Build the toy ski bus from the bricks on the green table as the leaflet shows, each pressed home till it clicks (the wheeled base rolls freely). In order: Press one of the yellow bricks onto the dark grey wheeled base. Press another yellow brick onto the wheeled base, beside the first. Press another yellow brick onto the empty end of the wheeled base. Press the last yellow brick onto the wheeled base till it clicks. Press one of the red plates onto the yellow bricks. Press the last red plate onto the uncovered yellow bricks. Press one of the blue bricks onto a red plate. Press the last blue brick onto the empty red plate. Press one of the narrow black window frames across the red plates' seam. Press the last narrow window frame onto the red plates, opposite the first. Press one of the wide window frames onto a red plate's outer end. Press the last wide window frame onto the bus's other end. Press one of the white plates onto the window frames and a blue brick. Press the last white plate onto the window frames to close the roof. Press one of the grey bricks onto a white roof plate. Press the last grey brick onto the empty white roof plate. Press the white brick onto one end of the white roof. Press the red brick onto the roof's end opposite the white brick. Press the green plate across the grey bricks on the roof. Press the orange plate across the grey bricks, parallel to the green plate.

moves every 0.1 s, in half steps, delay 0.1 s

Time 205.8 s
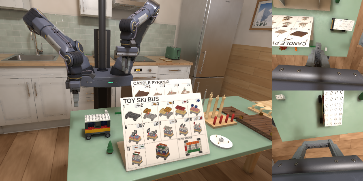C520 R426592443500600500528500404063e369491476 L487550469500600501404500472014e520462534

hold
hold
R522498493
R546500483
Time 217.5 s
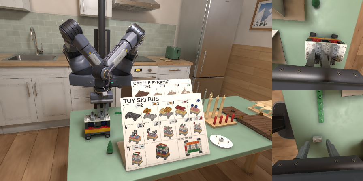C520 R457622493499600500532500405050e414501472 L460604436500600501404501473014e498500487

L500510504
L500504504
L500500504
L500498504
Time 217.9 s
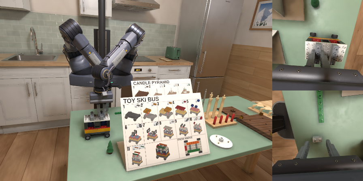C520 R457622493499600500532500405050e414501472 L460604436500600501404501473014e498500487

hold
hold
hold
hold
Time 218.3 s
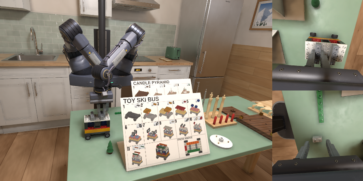C520 R457622493499600500532500405050e414501472 L460604436501600501404501472014e498500487

L500498504502500500514
L500498504502500500511
hold
hold
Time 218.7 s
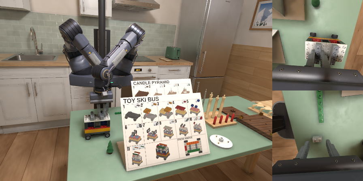C520 R457622493499600500532500405050e414501472 L460604436501600502404501472028e498500487

R500504502 L500486502
R500516504502500498500 L500464500
R500526506 L504432504498500500508e516468518
R502532502 L508402512498498500500
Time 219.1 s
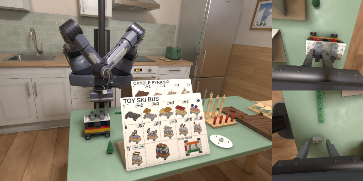C520 R457624493500600501532501405050e415503472 L461599436501600502404501472025e499496489

R504528500 L523384525500494500500
R500518500 L537386541500494500500
R498512500498500500460 L556396559500494500500
R498504502498500500460 L570420572502494500500
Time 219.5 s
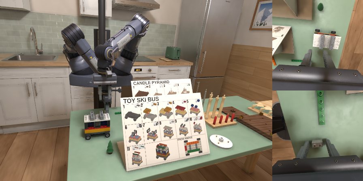C520 R457629493500600501532501405050e417507471 L465578441500600501405501469033e505484498

R500500502500500500460 L582436580502494500500
L588452584502492500500
R500498502500500500460 L594466586500492500500
L598474586500494500500
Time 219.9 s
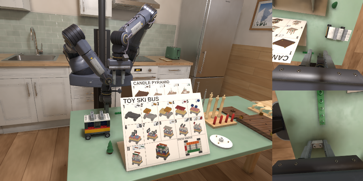C520 R457630493500600500532500405031e418507471 L484563459500600501407500464033e519467523

L598482584502494500500
R498500500 L594490584502494500500
L596496586502494500500
L594500584500494500500
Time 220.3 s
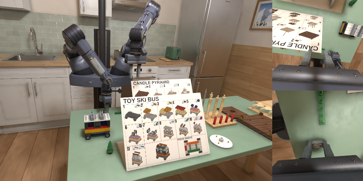C520 R457630493500600500532500405031e418507471 L503560475500600501408500461033e523462540

L598502586500494498500
L598502586502494498500
R498494502 L598500588502492500500
R498486502 L598496590500492500500
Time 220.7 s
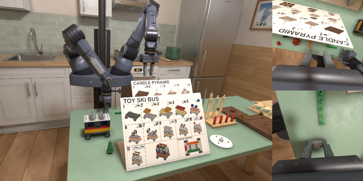C520 R457630493500600500532500405031e418507471 L527560496500600501410500456033e521457562

R498474502 L594500590500494498500
R496466500 L594508590500494498500
R494470500 L594518586500494500500
R496484502 L596524584502494498500
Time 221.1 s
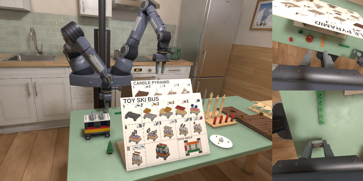C520 R457625493500600500532500405031e416503472 L545561512499600500412500452033e517456568

L592534580502494498500
L588542578500494498500
L582558574500494498500
L576574566500494500500
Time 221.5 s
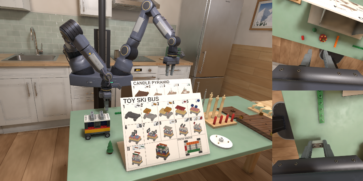C520 R457623493500600500532500405031e415502472 L568570532500600501415500447033e523458564

L566592558500494500500e581544466
L553604551500494498500e587556474
L537614541500494498500e589566476
L525618525500494498500e585574476
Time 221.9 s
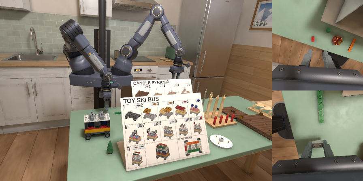C520 R457623493500600500532500405031e415502472 L581591544499600501418500443033e541469557

L514616514500494498500e580578480
L506604508500494498500
L500582504
L498562504
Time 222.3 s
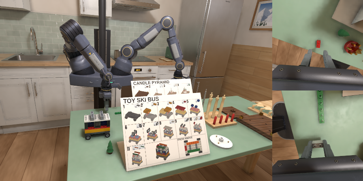C520 R457623493500600500532500405031e415502472 L585612547499600501420500440033e553482555

L500538502
hold
hold
hold
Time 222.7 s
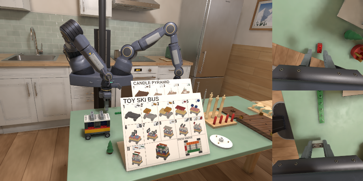C520 R457623493500600500532500405031e415502472 L585622548500600501420500440033e559489554

hold
hold
hold
L496498500
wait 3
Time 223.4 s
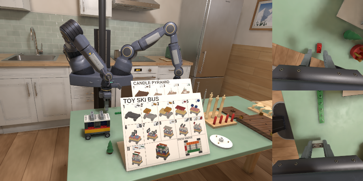C520 R457623493500600500532500405031e415502472 L585621547500600501420500440033e558489553

R500472500 L496508496498498500500
R502442494500502498500 L496520492
R505414478e446454509 L496530494
R509398458500502500500e434454510 L498532496
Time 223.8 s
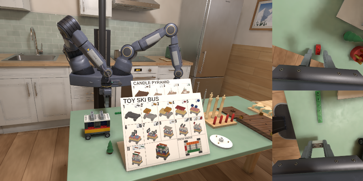C520 R458613491501600500531500405031e408495474 L584625546500600500421500439033e560492553

R512398432e434464508 L498528498
R516414410500502502500e448484501 L498518500500500500467
R519436391500504500500 L498508502
R523452379500504500500
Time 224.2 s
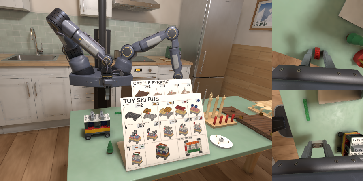C520 R461594472500600500529500404031e397490474 L584630546499600500421500439033e562496552

R525468371
R525482369500502500500
R521502383
R518518404498502500500
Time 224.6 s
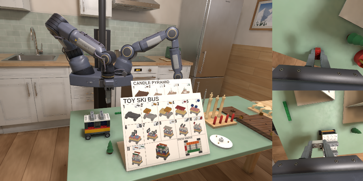C520 R467590445500600502528501404031e400499470 L584630546500600500421500439014e562496552

R509530446e522546483
R500534484
R496522500
R496508502
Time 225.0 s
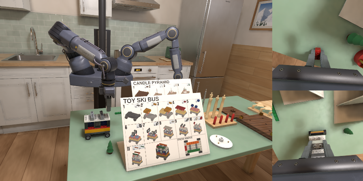C520 R468596438500600501528501404031e403506467 L584630546500600500421500439014e562496552

L500490500
L500480500
L500468500
L500464500
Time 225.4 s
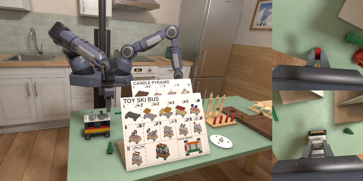C520 R468596438500600500528500404031e403506467 L585627546500600500421500439014e561493552

L500474500
hold
hold
hold
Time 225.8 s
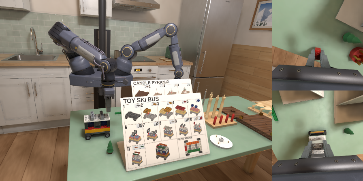C520 R468596438500600500528500404031e403506467 L585624545500600500421500439014e559491552

R498510504 L498472502498504498500
R498520506 L496442500498506498500
R498524504 L486410494500510500500
R498522500 L476390487500514500500
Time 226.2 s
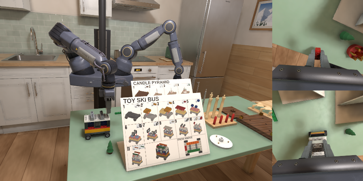C520 R468600439500600501528501404031e403507467 L584613545500600499418500443014e553482554

R496516500 L461384477500516500500
R496510502 L449390469500516502500
R498508502 L435402458500516502500
R500508502 L421412448500516500500
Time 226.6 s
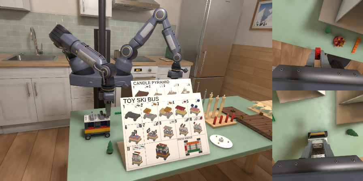C520 R468603439500600501528501404031e404509466 L574589538500600499412500453014e535465558

L406426438500516500500
L398438433500516502500
L394458427500516502500
L394476427500514500500
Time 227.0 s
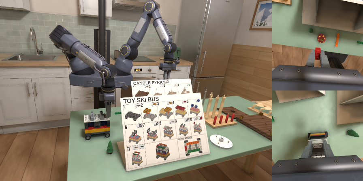C520 R468604439500600500528500404031e404509466 L554576524500600500407500463014e522457563

L402486428500514500500
L422494440500512502500
L441500455500510502500
L457500471
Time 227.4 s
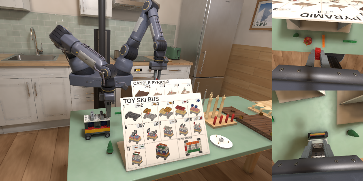C520 R468604439500600501528501404031e404509466 L536575510500600500404500472014e522458561

L476500487498502500500
hold
L498498502
hold
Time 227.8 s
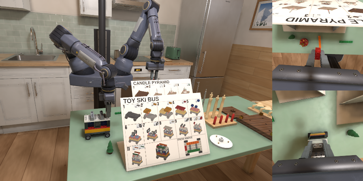C520 R468604439500600500528500404031e404509466 L533575508500600499404500473014e522458560

hold
hold
R498502500
R498506500
R498508500
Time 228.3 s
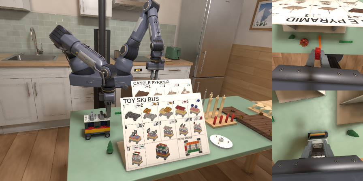C520 R468604439500600501528501404031e404510466 L534575508500600499404500473014e522458560

R498510500
R496510500
R496510500
hold
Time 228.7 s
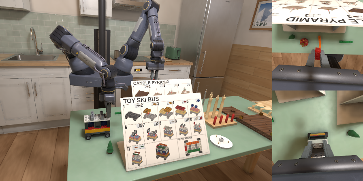C520 R468604439500600501528501404031e404510466 L534575508500600499404500473014e522458560

hold
R498504500
R498498500
R498496500
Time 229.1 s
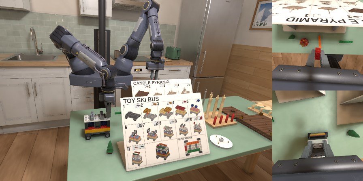C520 R468604439500600501528501404031e404510466 L534575508500600499404500473014e522458560

hold
hold
hold
hold
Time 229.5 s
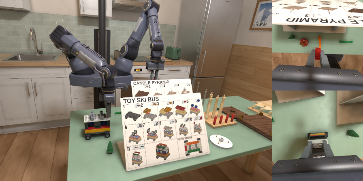C520 R468604438500600501528500404031e404510466 L534575508500600499404500473014e522458560

hold
R498498502500500500514
R498498502500500500511
hold
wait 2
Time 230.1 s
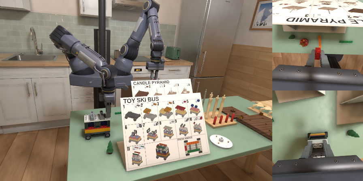C520 R468604438500600501528501404040e404510466 L534575508500600499404500473014e522458560

hold
R498486500 L496486498
R496466502 L492462494
R485454522 L473442481
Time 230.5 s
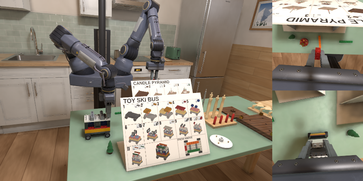C520 R468603438500600501528501404042e404509466 L533574508500600500404500473014e522457561

R465458557500498498500 L443432457500502500500
R446472581500496498500e442444517 L420440438
R434488598500496500500e441446522 L408452422
R431498606e447450525 L402470416
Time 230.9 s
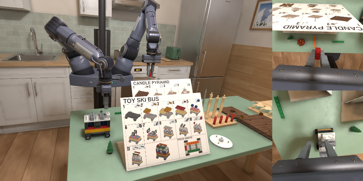C520 R460595451501600500529500404042e393495471 L521560497501600500404501474014e520457560

R433502606500498500500e455452527 L402484418
R433504606500496500500e463456529 L398494415500500502500
R433506606502496502500e473460527 L398504413
R440512596502496502500e483470522 L402506414
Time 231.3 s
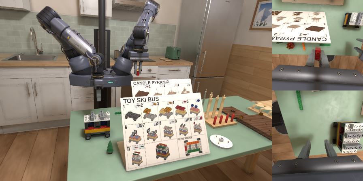C520 R446596473501600499532499405042e385485477 L499557478500600501404500474014e521461540

R448518583 L400500417
R459524559502498500500 L398502419
R475524539 L392514417
R489520520 L392526417500500500500
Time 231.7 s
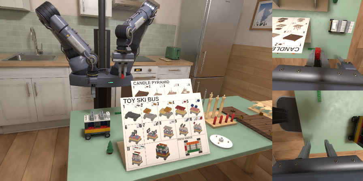C520 R436600489500600500533500406042e384483479 L478558460500600501404500474014e512468518

R496508510 L394530419e433558402
L400536423
L408544430498502502500
L420562436
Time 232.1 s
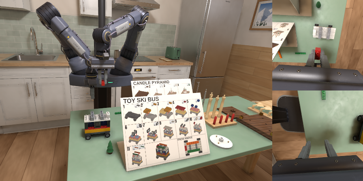C520 R435602490500600501533500406042e385483479 L455566442500600502404501474014e496481499

L437582444
L457594457
L477600473
L492582488
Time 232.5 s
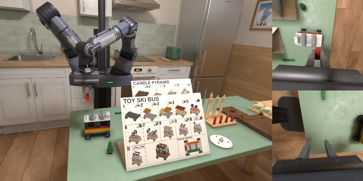C520 R435602490500600501533500406042e385483479 L442584431500600502403500474014e485496488

L498562498
L500536500500500500500
L502516502
hold
